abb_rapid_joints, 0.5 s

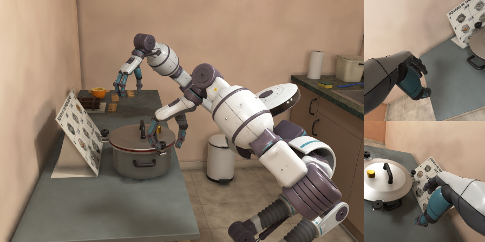R joints 17 102 67 97 110 -91 0, 628 -503 288, 0 1 -100, 92 39 0, 90, tips 21 3 153, 34 113 155, 9 113 154. L joints 155 45 -68 108 89 -97 49, 698 119 280, 1 0 -100, -97 26 -1, 47, tips 22 -24 153, 34 -91 155, 9 -91 154. Torso joints 157. Base. Camera 1144 1121 762, -41 -84 -34, -90 43 4
T_ROB_R: MoveAbsJ [16.9,102.1,67.0,97.0,109.9,-90.8,0.3], vmax, fine, tool0;
T_ROB_R: g_MoveTo 90.0;
T_ROB_R: Set_thumb [21.4,2.5,153.5];
T_ROB_R: Set_index [34.0,112.7,154.7];
T_ROB_R: Set_middle [9.0,113.1,154.4];
T_ROB_L: MoveAbsJ [155.4,44.7,-67.7,108.0,88.9,-97.0,49.3], vmax, fine, tool0;
T_ROB_L: g_MoveTo 46.5;
T_ROB_L: Set_thumb [21.8,-24.5,153.2];
T_ROB_L: Set_index [33.6,-91.3,154.6];
T_ROB_L: Set_middle [9.2,-91.4,154.1];
Set_torso [157.2];
Set_base [0.0,0.0,0.0];

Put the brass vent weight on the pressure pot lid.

T_ROB_R: MoveAbsJ [15.6,102.0,68.6,92.8,107.3,-92.4,-1.6], vmax, fine, tool0;
T_ROB_R: g_MoveTo 89.7;
T_ROB_R: Set_thumb [21.8,3.0,153.5];
T_ROB_R: Set_index [34.0,112.7,154.6];
T_ROB_L: g_MoveTo 46.9;
T_ROB_L: Set_thumb [21.4,-24.3,153.2];
T_ROB_L: Set_index [34.3,-91.7,154.6];
T_ROB_L: Set_middle [8.7,-92.1,154.0];
Set_base [0.1,0.1,0.0];
